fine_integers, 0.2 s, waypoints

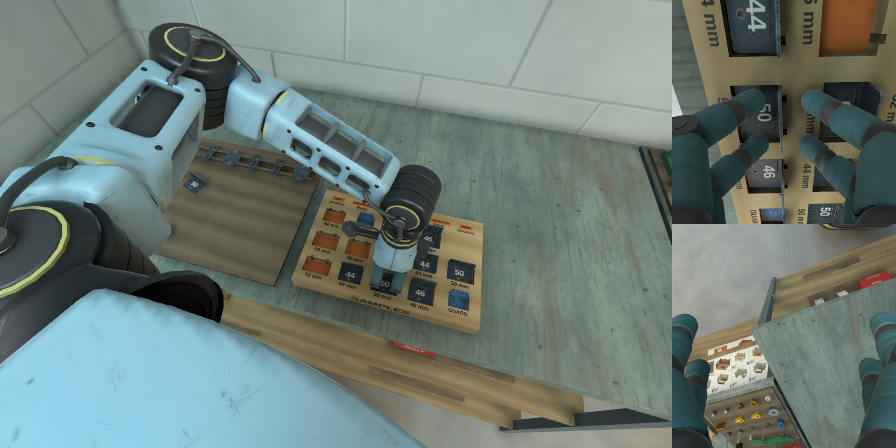R 332 -371 323, 0 0 -100, 0 100 0, 112, tips 19 -66 131, 19 66 131, -19 66 131, -19 -66 131. L 380 116 51, 1 0 -100, 95 32 1, 23, tips 18 19 131, 19 -20 130, -19 -19 131, -19 19 131. Base. Head 36 56. Camera 110 41 600, 45 33 -83, 59 -81 0
33248,-37146,32266,-6,-31394,7,11170,1857,-6588,13114,1857,6572,13120,-1857,6571,13121,-1857,-6572,13120,37992,11579,5100,18318,25469,76,2328,1830,1931,13107,1857,-2017,13045,-1857,-1930,13080,-1857,1934,13054,0,0,0,6282,9763

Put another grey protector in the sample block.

33249,-37161,32260,-5,-31389,26,11170,1857,-6583,13117,1857,6567,13123,-1857,6567,13123,-1857,-6567,13123,38029,11589,5618,18318,25470,80,2297,1828,2003,13105,1857,-1993,13043,-1857,-1937,13076,-1857,1997,13043,-6,9,-3,6277,9763
